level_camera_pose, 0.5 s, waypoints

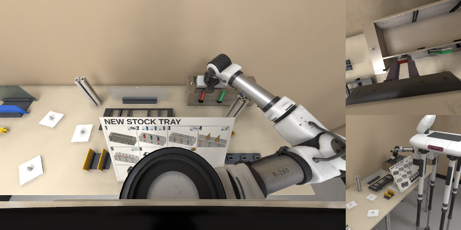R 163 508 474, 0 93 35, 100 0 -1, 21. Base. Head 0 57. Camera 614, 0 84 54, 100 0 0
R541627368500593535600500499021 B500500500 E500500

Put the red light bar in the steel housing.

R540629368501593535600499499000
